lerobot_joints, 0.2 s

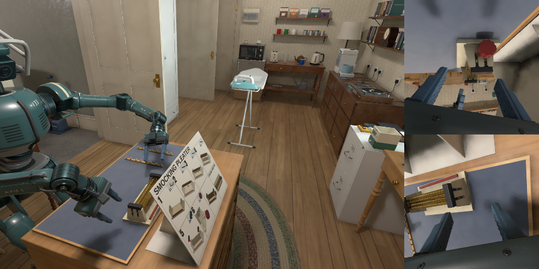R joints 91 35 -92 70 106 -63 -151, 620 -143 968, 22 43 -87, 9 -90 -42, 62. L joints 74 50 -77 76 -56 56 -82, 585 193 957, 24 -75 -62, 96 9 26, 76. Torso joints 381. Base. Camera 1064 -587 1534, -27 85 -45, 95 32 2
{"right_j1.pos": 90.6, "right_j2.pos": 34.5, "right_j3.pos": -92.3, "right_j4.pos": 69.6, "right_j5.pos": 105.8, "right_j6.pos": -62.8, "right_j7.pos": -151.0, "right_grip.pos": 56, "left_j1.pos": 73.7, "left_j2.pos": 50.5, "left_j3.pos": -77.0, "left_j4.pos": 76.0, "left_j5.pos": -55.8, "left_j6.pos": 56.5, "left_j7.pos": -81.7, "left_grip.pos": 69, "t1.pos": 381.3, "forward.pos": 0.0, "left.pos": 0.0, "turn_left.pos": 0.0}

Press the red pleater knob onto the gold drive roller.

{"right_j1.pos": 92.1, "right_j2.pos": 37.6, "right_j3.pos": -91.7, "right_j4.pos": 74.2, "right_j5.pos": 105.9, "right_j6.pos": -64.4, "right_j7.pos": -148.9, "right_grip.pos": 68, "left_j1.pos": 75.0, "left_j2.pos": 53.5, "left_j3.pos": -76.9, "left_j4.pos": 80.8, "left_j5.pos": -56.5, "left_j6.pos": 56.4, "left_j7.pos": -78.6, "left_grip.pos": 71, "t1.pos": 381.3, "forward.pos": 0.1, "left.pos": 0.0, "turn_left.pos": 0.0}
